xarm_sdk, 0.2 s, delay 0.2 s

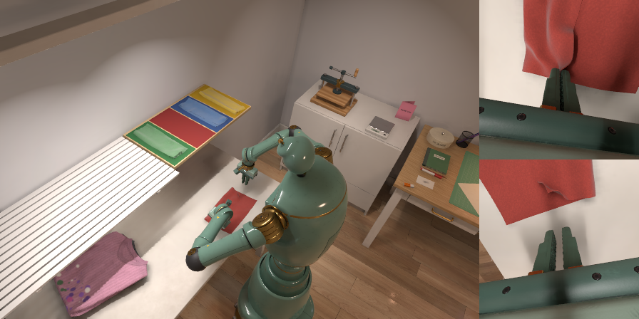R 417 -157 862, 1 5 -100, 100 1 1, 11. L 398 130 811, 36 -22 -91, -93 0 -37, 2. Base. Camera -207 962 2302, 37 -61 -70, -81 -58 8
right.set_servo_cartesian([417.3, -156.7, 861.9, 179.6, -2.9, 90.3])
right.set_gripper_position(82)
left.set_servo_cartesian([398.4, 129.8, 810.9, -157.8, -11.9, -95.1])
left.set_gripper_position(15)
base.move(0.0, 0.0, 0.0)

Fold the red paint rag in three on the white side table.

right.set_servo_cartesian([417.3, -156.7, 861.8, 179.6, -2.8, 90.3])
left.set_servo_cartesian([396.8, 130.5, 805.8, -155.0, -12.8, -96.2])
left.set_gripper_position(0)
base.move(0.2, 0.0, 0.0)
